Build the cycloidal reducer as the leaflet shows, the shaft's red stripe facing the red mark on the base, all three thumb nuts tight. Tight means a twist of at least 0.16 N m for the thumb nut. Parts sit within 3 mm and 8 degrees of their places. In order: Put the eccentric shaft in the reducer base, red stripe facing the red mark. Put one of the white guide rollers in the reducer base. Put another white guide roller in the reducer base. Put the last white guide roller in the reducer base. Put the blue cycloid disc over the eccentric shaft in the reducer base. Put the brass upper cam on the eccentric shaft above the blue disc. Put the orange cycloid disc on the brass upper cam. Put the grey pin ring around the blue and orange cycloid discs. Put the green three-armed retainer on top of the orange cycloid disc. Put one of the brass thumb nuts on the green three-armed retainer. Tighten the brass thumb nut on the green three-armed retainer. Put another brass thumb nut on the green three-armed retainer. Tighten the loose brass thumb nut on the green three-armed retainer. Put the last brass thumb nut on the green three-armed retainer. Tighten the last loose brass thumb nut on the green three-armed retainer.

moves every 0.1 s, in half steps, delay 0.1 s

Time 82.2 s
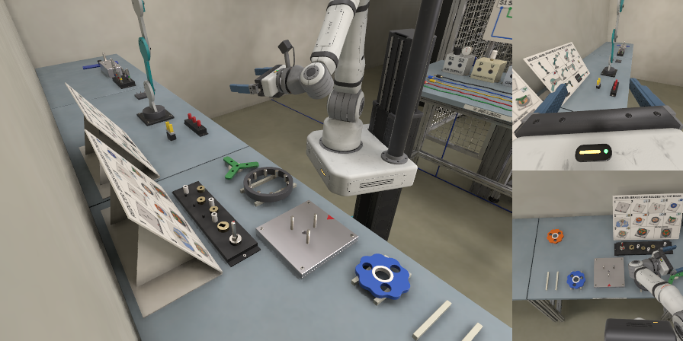C534 R491575477421514559558489581110e575514509

hold
B500500503
B501500513
B502500527
B503500544
R501500497 B503500561
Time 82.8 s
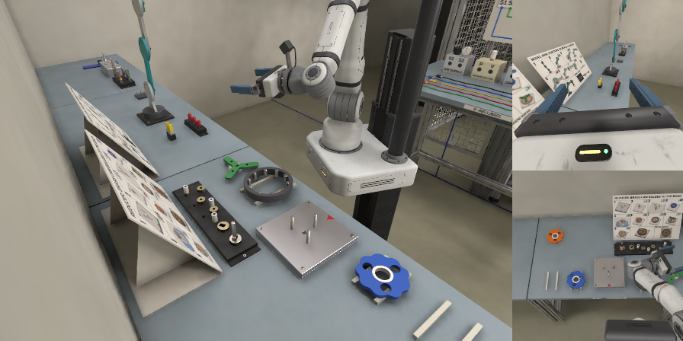C534 R492575473418514556555489583110e575514508

B504501576
R501500497 B505501590
B506501601
B507501610
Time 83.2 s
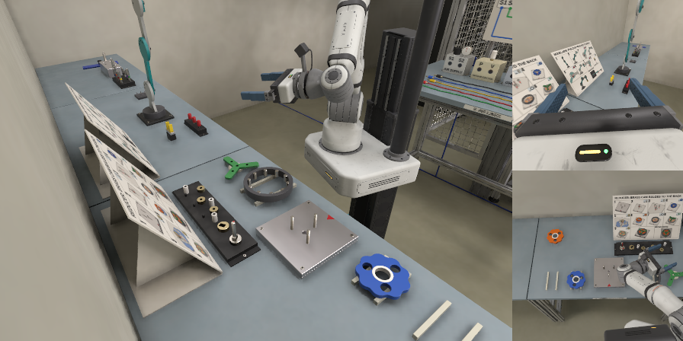C534 R500575457411514543541489590110e576514505

R500500500500498500500 B507501614
B508502618
B507502617
B504500610
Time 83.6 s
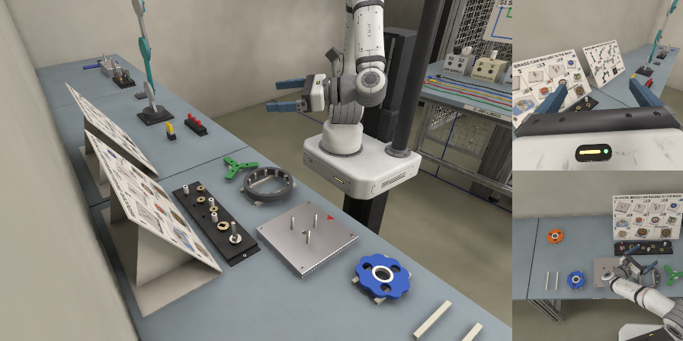C534 R514576436403514521519489598110e577514501

B504503600
B504504585
B501502570
B500503556
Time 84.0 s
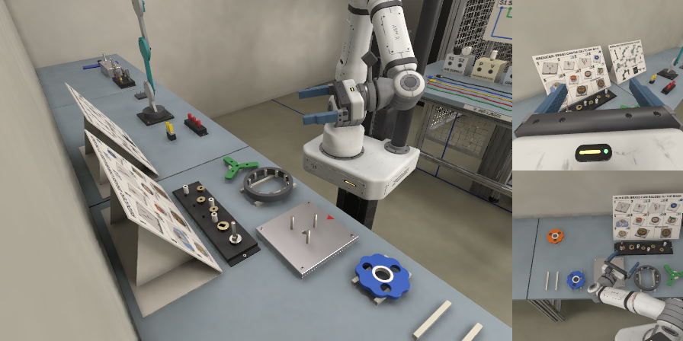C534 R529575423401514502500489599110e579514498

B501505538
R499504494
R496498506500502500500
R497498504
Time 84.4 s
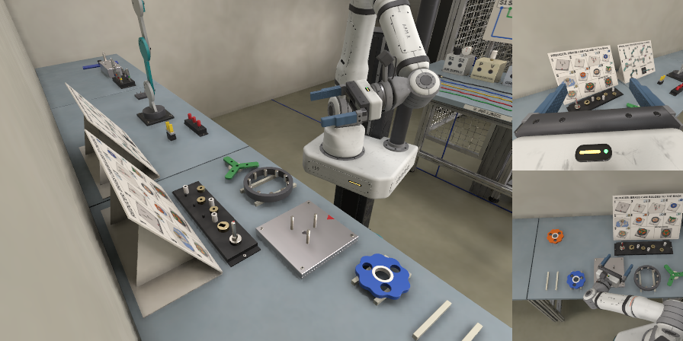C534 R534575420401514496495489599110e579514497

hold
hold
hold
hold
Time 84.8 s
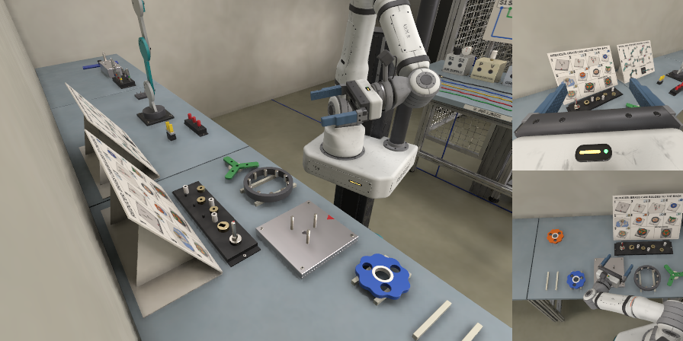C534 R534575419401514497495489599110e580514497

hold
hold
R494484496498498496460 B500500500
R482476491497496493460
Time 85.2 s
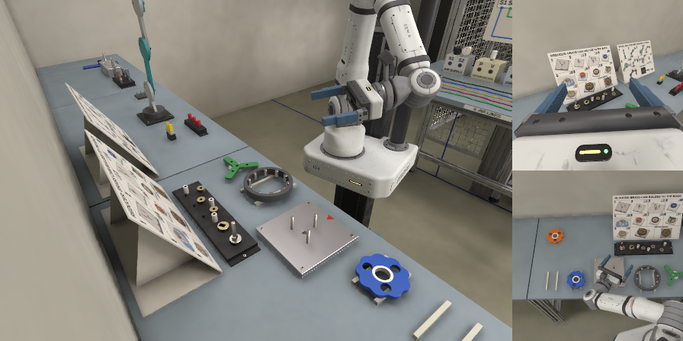C534 R534574419401515496494489599110e580514498

R460506481500490485460
R441548468505486478460
R430572460506482475467
R429576460505482473500
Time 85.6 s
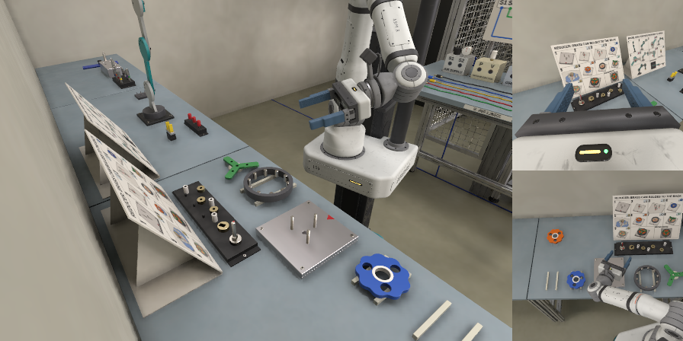C534 R521583412406530487483489598072e578514499

R430578464505482473500
R431578461505480473500
R431578461503480472500
R431576461500480471500
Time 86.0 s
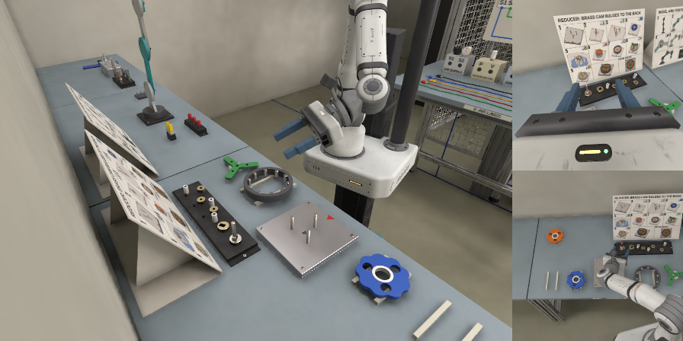C534 R507599404416548476468491594062e575515492

R431576461499480474500
R431576461499480474500
R431576461500480476500
R434574462502480475500
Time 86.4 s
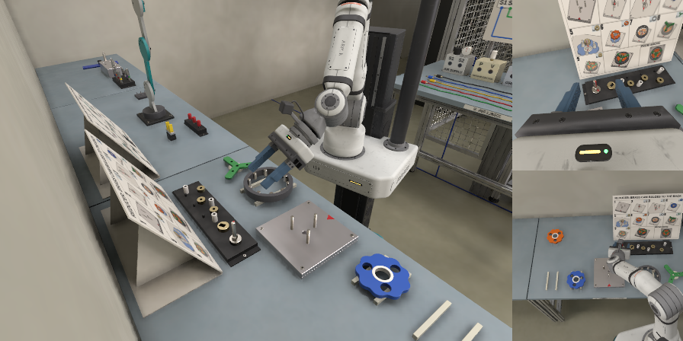C534 R495612397428561467456497590062e567517482

R440572466505482478500
R450566473506484484500
R466556483505490491500
R482544491502494495500
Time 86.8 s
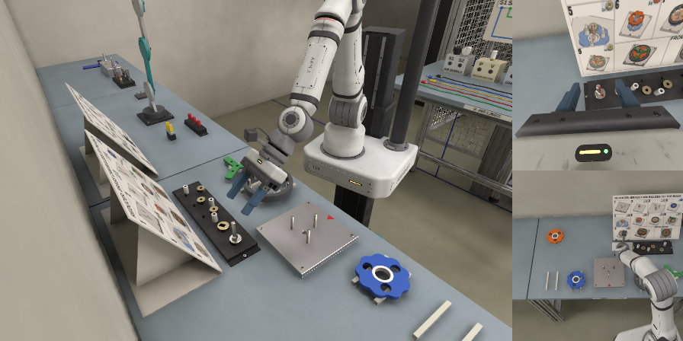C534 R484627391440570462447500585062e557522472

R494524496
R500508500500500500500
R500500500
hold
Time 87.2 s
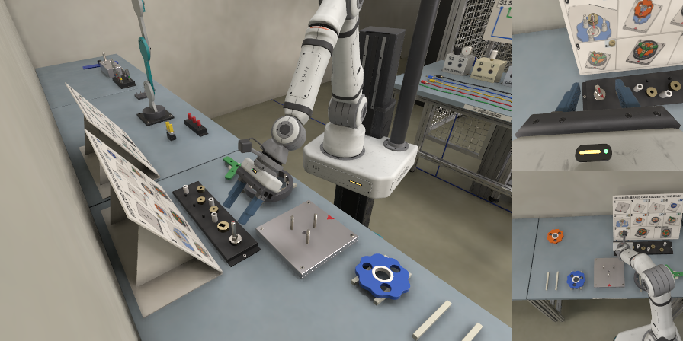C534 R484629391440571462446500584062e555523470

R497502499500500500464
R488514492
R480528485
R483536488
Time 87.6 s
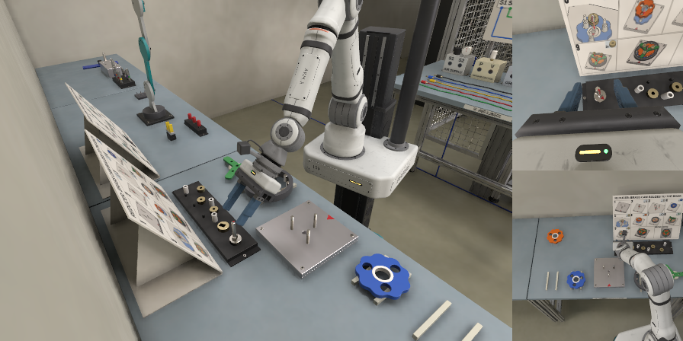C534 R481632389440571462446500584047e553525467

R493536494
R500534500
R500530500
R500520500
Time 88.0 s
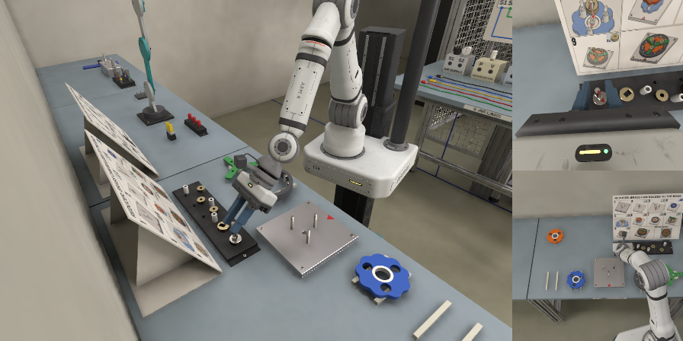C534 R480640388440571462446500584026e550528463

hold
hold
R500500500500500500474
hold
hold
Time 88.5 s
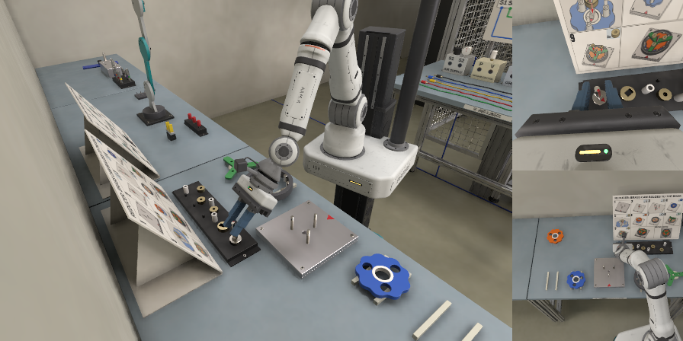C534 R480640389440571462446500584026e549529462

hold
hold
hold
hold
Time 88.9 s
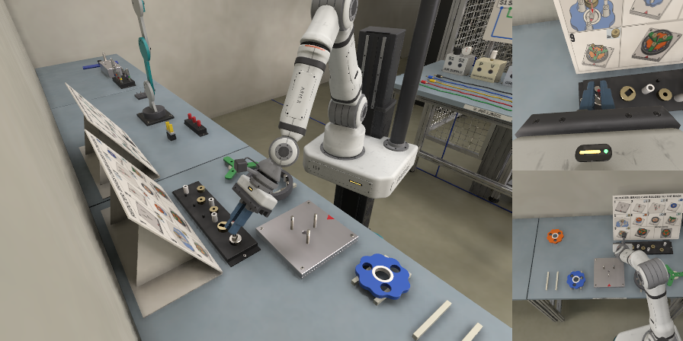C534 R480640389440571462446500584009e549529462

hold
R502470499
R507442501500502500500
R529424506500514500500
R555430510500526500500
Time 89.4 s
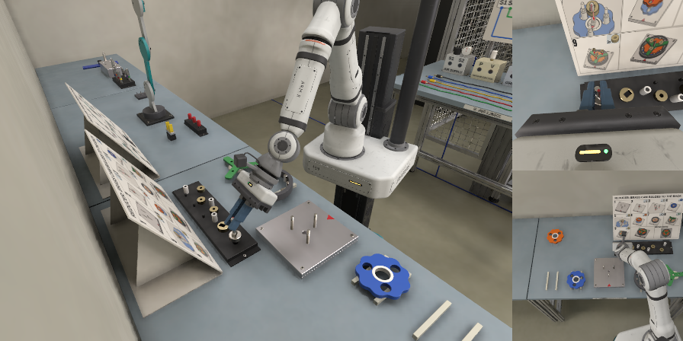C534 R481633389440571463448500585009e554525467

R578452510500534500500
R586474513500538500500
R588488514500540500500
R588490514502540499500
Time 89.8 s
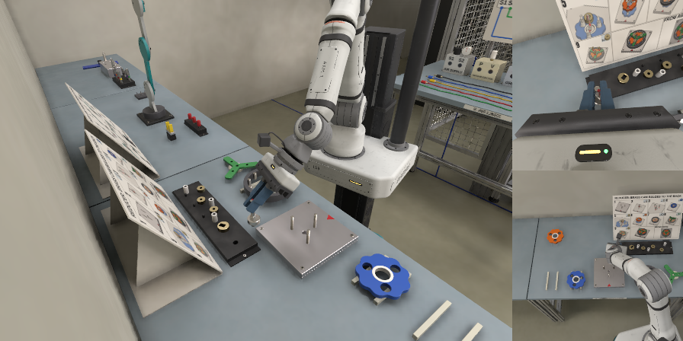C534 R497624391432570478470500595009e564522469

R589490516502540499500
R588490514500540500500
R587490512500540500500
R583496512500536500500
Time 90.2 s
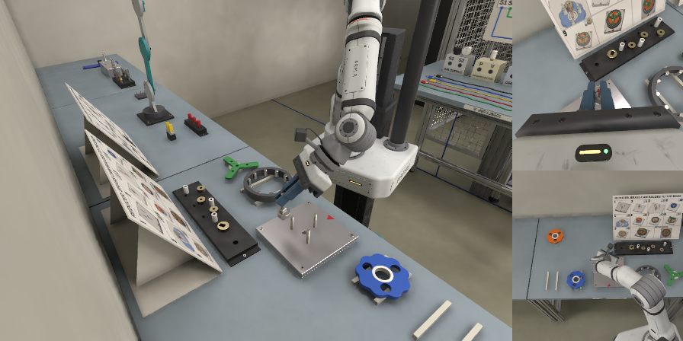C534 R515622394429571498497500600009e571522466

R557524509500526500500
R527554505
R504564500500504500500
R500552500
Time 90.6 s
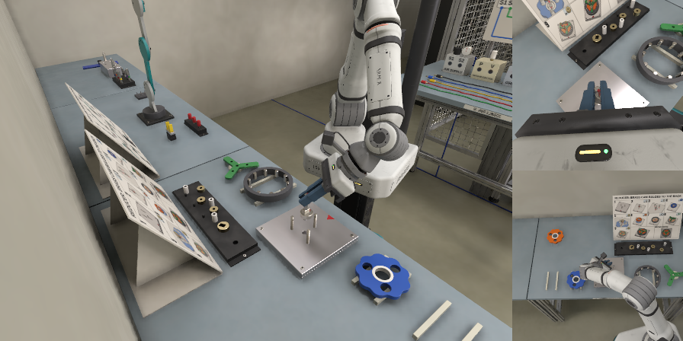C534 R525628396430571509512500599009e573526459

R501528502
hold
hold
hold
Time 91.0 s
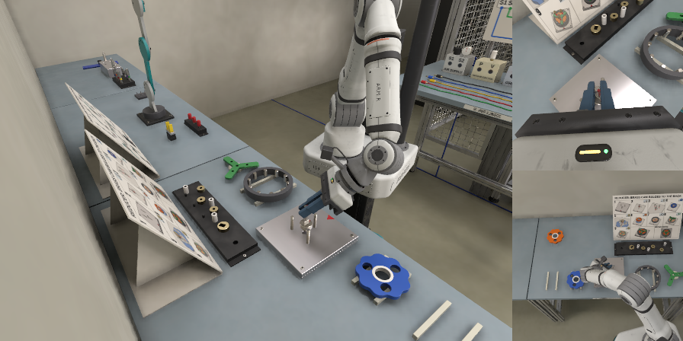C534 R525634396430571509512500599009e573527457

R500500500
hold
R500504500
R500508500
R498510501
R498510501
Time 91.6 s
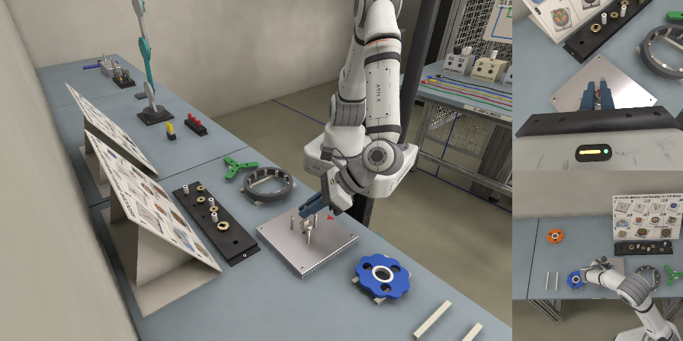C534 R525635396430571509512500599009e573527456

R500510500
R502510499
R502508499
R500508500
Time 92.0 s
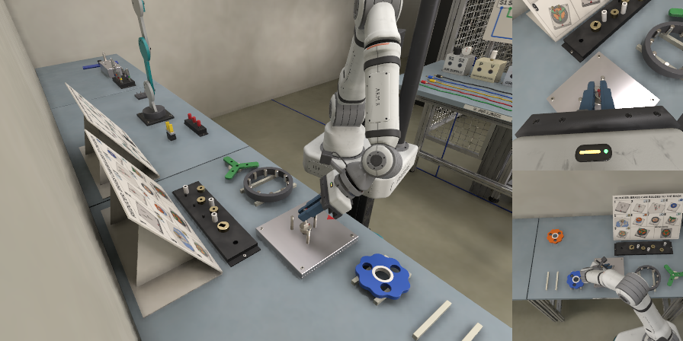C534 R525637396430571509512500599009e573528454

R500508500
R500508500
R500508500
R500506500
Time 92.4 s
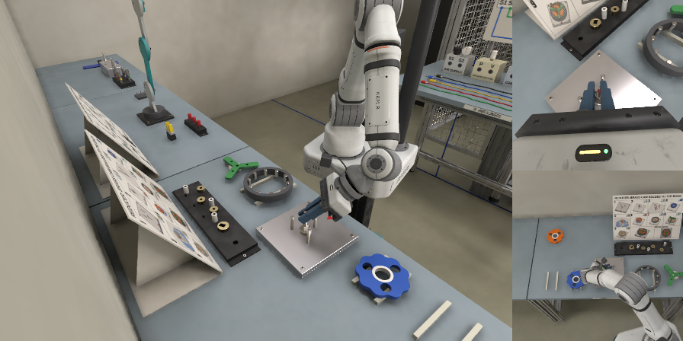C534 R525639396430571509512500599009e573529453

hold
hold
R500500500
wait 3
R500500500500500500515
R500500500500500500511
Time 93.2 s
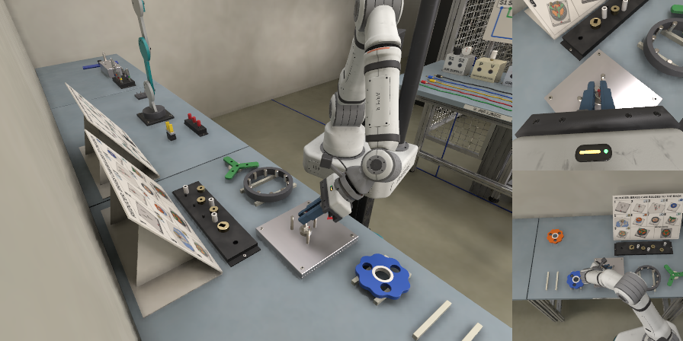C534 R525639396430571509512500599009e573529453

hold
hold
hold
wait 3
R495474504
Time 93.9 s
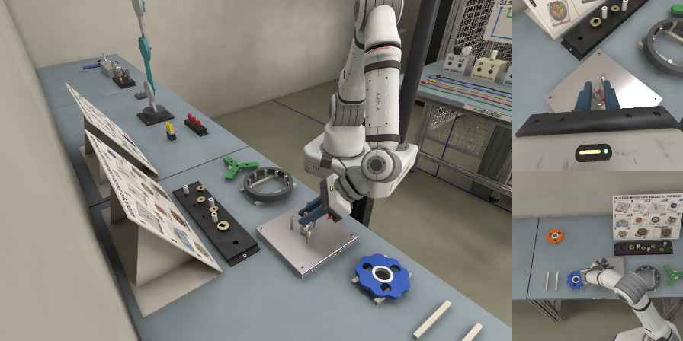C534 R525639396430571509512500599020e573529453

R485452509500500500506
R456448529500498500500
R427464547500494500500
R406480559500494500500
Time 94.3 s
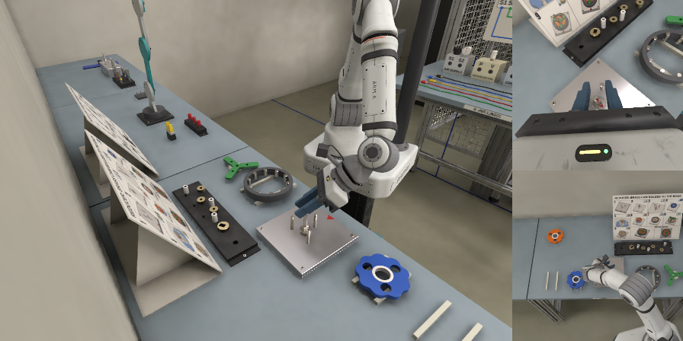C534 R519631399430571508511500599026e570524462

R402492563500494500500
R402498563500492500500
R402500563500492500500
R402500563500492500500
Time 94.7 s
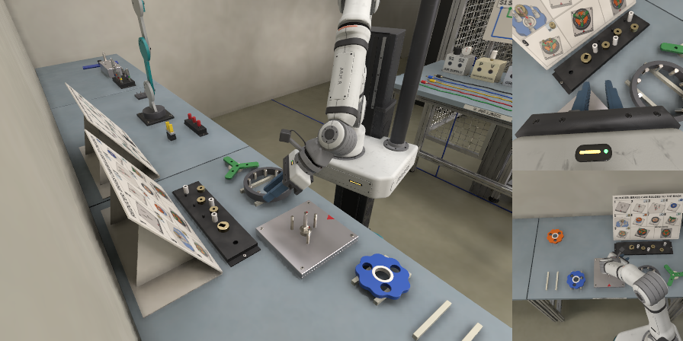C534 R498630412430571504506500600026e563521471

R403500563501492502500
R402498563499492503500
R402498563500494500500
R402500563500494500500
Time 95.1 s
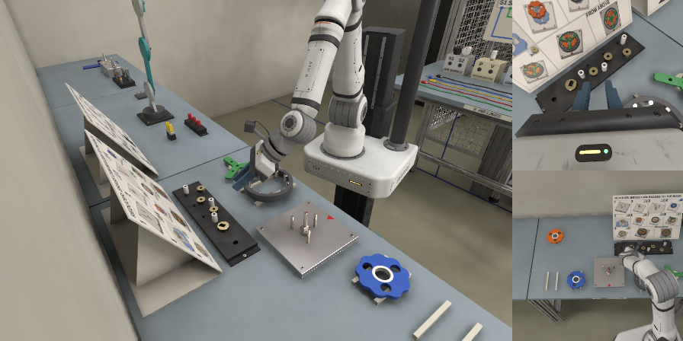C534 R478630425429571500500500600026e556520478

R401500562501492502500
R402500563501492502500
R403502561500494500500
R414522551500494500500
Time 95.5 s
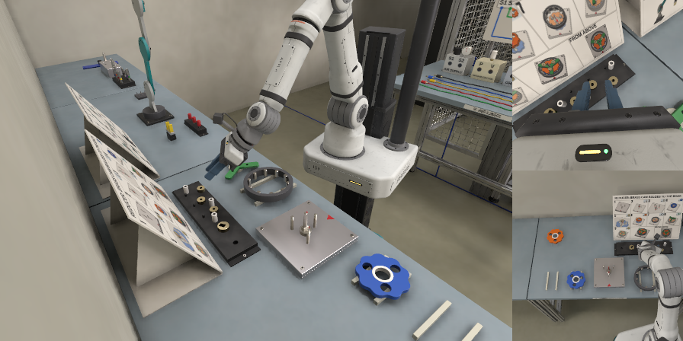C534 R458630438430571497495500600026e548522482

R431544537
R456554520
R478548506
R493526499499498503500
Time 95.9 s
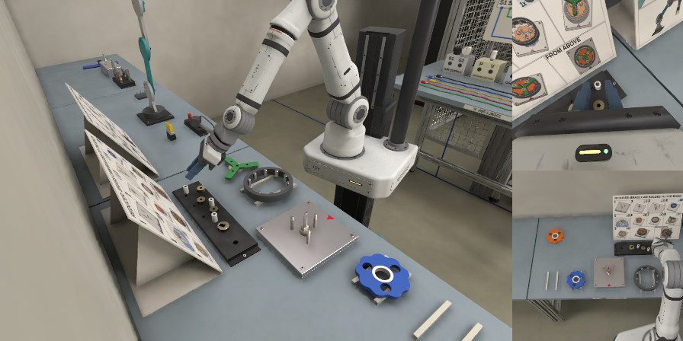C534 R445638445430571495493500600026e537527480

R499508498
hold
hold
R486510498
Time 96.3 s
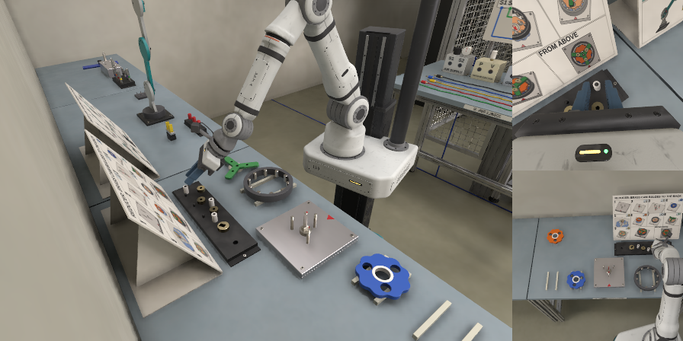C534 R445641445429571494492500600026e536527479

R473522495
R476532496
R488532499
R498518501
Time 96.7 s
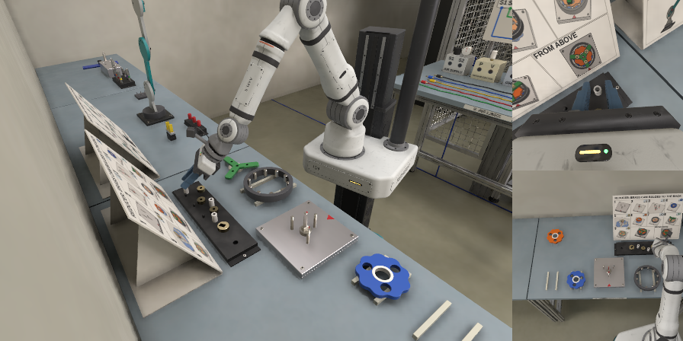C534 R441646444430571494492500600026e531531477

hold
hold
hold
R500500500500500500474
hold
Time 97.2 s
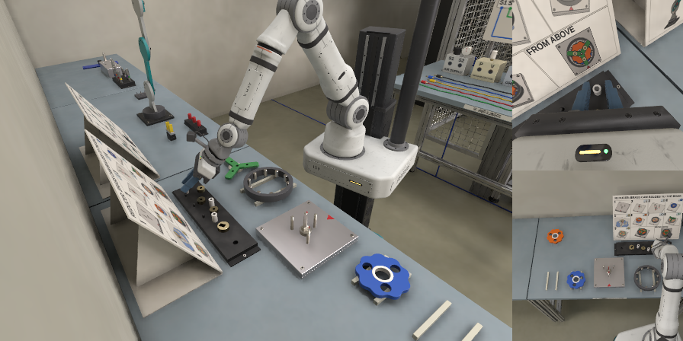C534 R441647444429571494492500600026e530531477

hold
R500498500
hold
hold
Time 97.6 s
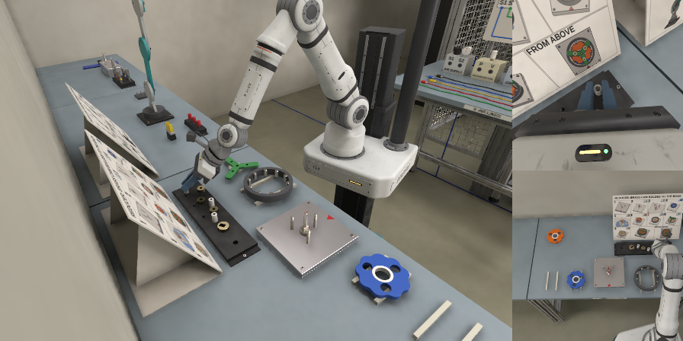C534 R441647444429571494492500600013e530531477

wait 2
R502476499
R511454495
R542450481500494500500
R574466464500488500500
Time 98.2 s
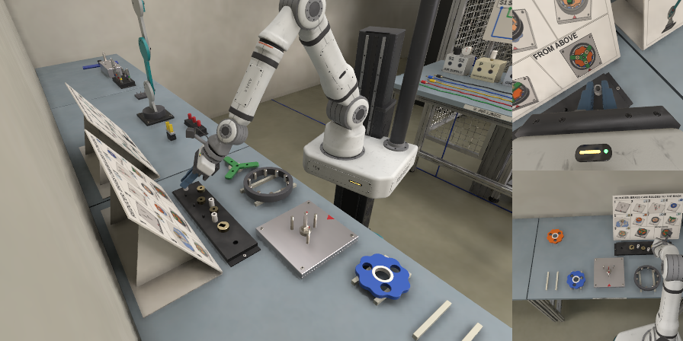C534 R442641443429571494492500600013e536527479

R593480454500484500500
R599488452500484500500
R599490452499484498500
R598490450499484498500
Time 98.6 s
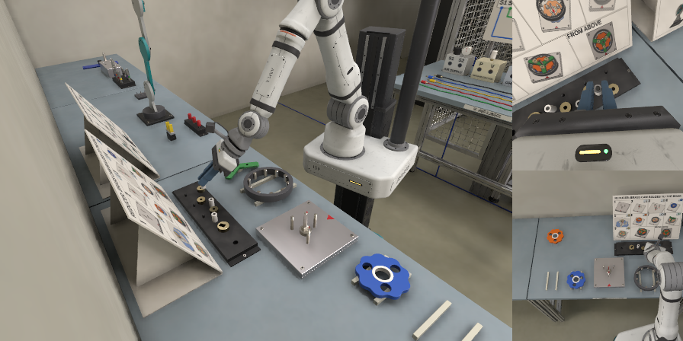C534 R464637433430570486480500598013e548522479

R599490452500484500500
R599492452500484500500
R599492452502484499500
R599490452501482497500
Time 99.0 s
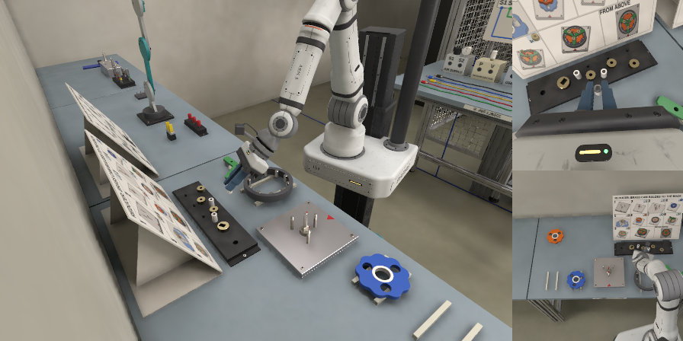C534 R482635424432570479470500595013e559519480

R599490452499482498500
R599490452499484498500
R598492450500484500500
R598490450500484500500
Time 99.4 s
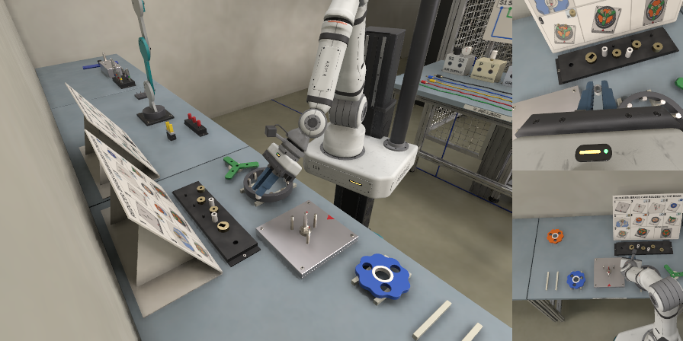C534 R502633414435571471459500591013e567517482

R601490451499484498500
R599490452499482498500
R593492454499484498500
R580494458500486500500
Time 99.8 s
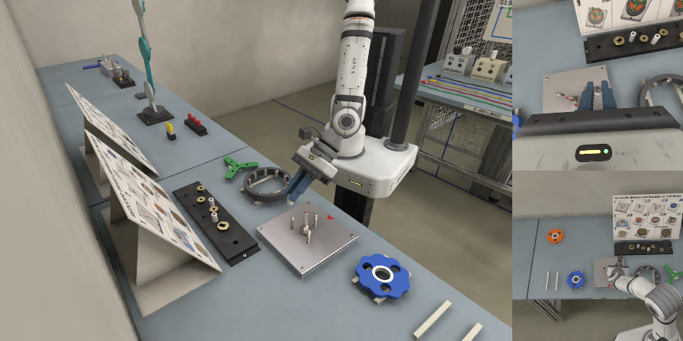C534 R523631404439571464449500586013e573517483

R556506469500490500500
R532518483
R512516492
R504506498
